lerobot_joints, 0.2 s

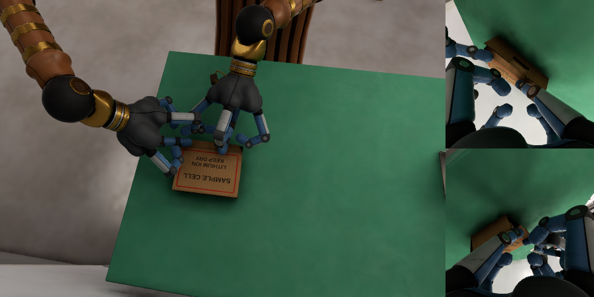R joints 61 56 -110 92 93 -61 -81, 568 -141 60, -15 59 -79, -24 75 61, 16, tips 0 0 178, 34 0 133, 0 35 132, -34 0 132. L joints -19 -11 -19 108 -28 -54 34, 574 -50 60, 75 -14 -65, -64 10 -76, 14, tips 0 0 179, 34 0 132, 0 -34 132, -34 0 132. Torso joints 518. Base. Camera 833 14 708, -37 -9 -93, -15 99 -3
{"right_j1.pos": 61.0, "right_j2.pos": 56.5, "right_j3.pos": -109.7, "right_j4.pos": 91.7, "right_j5.pos": 92.7, "right_j6.pos": -61.0, "right_j7.pos": -80.6, "right_grip.pos": 8, "right_thumb_x.pos": 0.0, "right_thumb_y.pos": -0.5, "right_thumb_z.pos": 178.5, "right_index_x.pos": 34.2, "right_index_y.pos": 0.3, "right_index_z.pos": 132.6, "right_middle_x.pos": 0.1, "right_middle_y.pos": 34.6, "right_middle_z.pos": 132.0, "right_ring_x.pos": -34.3, "right_ring_y.pos": 0.1, "right_ring_z.pos": 131.9, "left_j1.pos": -19.4, "left_j2.pos": -11.1, "left_j3.pos": -18.5, "left_j4.pos": 108.2, "left_j5.pos": -28.4, "left_j6.pos": -53.6, "left_j7.pos": 34.2, "left_grip.pos": 7, "left_thumb_x.pos": 0.0, "left_thumb_y.pos": -0.3, "left_thumb_z.pos": 178.7, "left_index_x.pos": 34.0, "left_index_y.pos": -0.3, "left_index_z.pos": 131.9, "left_middle_x.pos": 0.0, "left_middle_y.pos": -33.8, "left_middle_z.pos": 132.4, "left_ring_x.pos": -33.8, "left_ring_y.pos": -0.2, "left_ring_z.pos": 132.1, "t1.pos": 518.0, "forward.pos": 0.0, "left.pos": 0.0, "turn_left.pos": 0.0}

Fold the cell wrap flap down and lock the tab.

{"right_j1.pos": 61.1, "right_j2.pos": 57.0, "right_j3.pos": -109.2, "right_j4.pos": 92.4, "right_j5.pos": 92.7, "right_j6.pos": -61.6, "right_j7.pos": -79.9, "right_grip.pos": 12, "right_thumb_x.pos": 0.0, "right_thumb_y.pos": -8.5, "right_thumb_z.pos": 183.2, "right_index_x.pos": 34.3, "right_index_y.pos": 0.3, "right_index_z.pos": 132.5, "right_middle_x.pos": 0.1, "right_middle_y.pos": 34.8, "right_middle_z.pos": 132.2, "right_ring_x.pos": -34.1, "right_ring_y.pos": 0.5, "right_ring_z.pos": 132.7, "left_j1.pos": -19.4, "left_j2.pos": -11.1, "left_j3.pos": -18.5, "left_j4.pos": 108.5, "left_j5.pos": -28.4, "left_j6.pos": -53.8, "left_j7.pos": 34.1, "left_grip.pos": 8, "left_thumb_x.pos": 0.0, "left_thumb_y.pos": 1.4, "left_thumb_z.pos": 179.6, "left_index_x.pos": 34.7, "left_index_y.pos": -0.3, "left_index_z.pos": 131.9, "left_middle_x.pos": 0.1, "left_middle_y.pos": -33.9, "left_middle_z.pos": 132.3, "left_ring_x.pos": -33.9, "left_ring_y.pos": -0.2, "left_ring_z.pos": 132.0, "t1.pos": 517.8, "forward.pos": 0.1, "left.pos": 0.0, "turn_left.pos": 0.0}
